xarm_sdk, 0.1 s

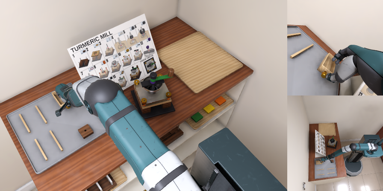R 144 -742 76, 2 -26 -97, 9 -96 26, 44, tips 15 17 124, 24 77 125, 6 77 125. Base. Camera 218 72 1029, -32 -53 -78, -85 53 -1
arm.set_servo_cartesian([143.5, -742.5, 75.9, 165.1, 0.0, 5.3])
arm.set_gripper_position(394)
arm.move_thumb(15.1, 17.2, 124.4)
arm.move_index(23.8, 76.8, 125.4)
arm.move_middle(6.5, 76.6, 125.1)
base.move(0.0, 0.0, 0.0)

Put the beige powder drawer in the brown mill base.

arm.set_servo_cartesian([143.5, -742.6, 72.7, 165.1, 0.0, 5.3])
arm.set_gripper_position(391)
arm.move_thumb(15.2, 17.8, 124.4)
arm.move_index(23.7, 76.0, 125.4)
arm.move_middle(6.5, 76.7, 125.1)
